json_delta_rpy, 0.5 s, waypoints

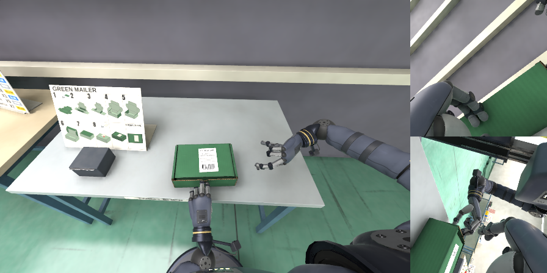R 427 -285 146, 47 77 -43, -85 52 1, 96, tips 15 -12 123, 24 106 124, 7 106 125, -10 40 66, -22 39 60. L 374 -54 48, 88 -11 -47, -47 6 -88, 16, tips 15 -31 124, 23 -62 125, 6 -62 125, -10 -40 66, -22 -39 59. Base. Head -10 48. Camera 127 -14 626, 66 -12 -74, -17 -98 0

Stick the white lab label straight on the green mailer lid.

{"right": {"position": {"x": 0.2, "y": 0.1, "z": -0.1}, "thumb": {"thumb_x": 0.1, "thumb_y": 0.0, "thumb_z": -0.2}, "index": {"index_x": 0.0, "index_y": 0.2, "index_z": 0.0}, "middle": {"middle_x": 0.0, "middle_y": 0.2, "middle_z": 0.0}, "ring": {"ring_x": 0.0, "ring_y": -0.2, "ring_z": 0.1}, "little": {"little_x": 0.4, "little_y": 0.5, "little_z": -0.3}}, "left": {"position": {"x": 4.2, "y": 0.2, "z": 0.9}, "thumb": {"thumb_x": -0.3, "thumb_y": -0.3, "thumb_z": -0.2}, "index": {"index_x": 0.9, "index_y": -0.2, "index_z": 0.2}, "middle": {"middle_x": 0.0, "middle_y": -1.0, "middle_z": 1.0}, "ring": {"ring_x": 0.0, "ring_y": 0.0, "ring_z": 0.1}, "little": {"little_x": 0.4, "little_y": 0.0, "little_z": -0.3}}, "head": {"pan": 0.1, "tilt": 0.0}}
